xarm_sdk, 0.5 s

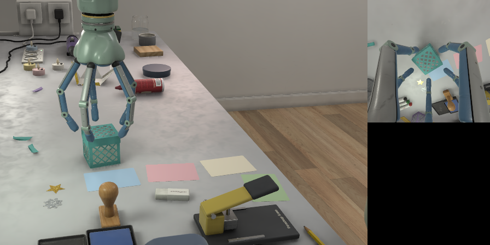R 647 117 829, 1 0 -100, -80 60 -1, 89, tips 0 -51 192, 48 -16 191, 30 41 191, -30 41 191, -48 -16 191. Camera 71 791 1212, 46 -80 -39, -86 -51 3
arm.set_servo_cartesian([646.9, 117.1, 828.8, -179.6, 0.3, -126.7])
arm.set_gripper_position(414)
arm.move_thumb(0.0, -51.1, 191.5)
arm.move_index(48.1, -15.6, 191.1)
arm.move_middle(29.5, 40.7, 191.1)
arm.move_ring(-29.7, 40.9, 191.1)
arm.move_little(-48.0, -15.6, 191.3)

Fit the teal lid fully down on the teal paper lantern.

arm.set_servo_cartesian([624.3, 113.0, 910.8, -179.8, 0.0, -126.7])
arm.set_gripper_position(417)
arm.move_thumb(0.0, -51.4, 191.5)
arm.move_index(48.4, -15.8, 191.1)
arm.move_middle(29.0, 40.2, 191.2)
arm.move_ring(-29.9, 41.2, 191.1)
arm.move_little(-47.4, -15.4, 191.4)
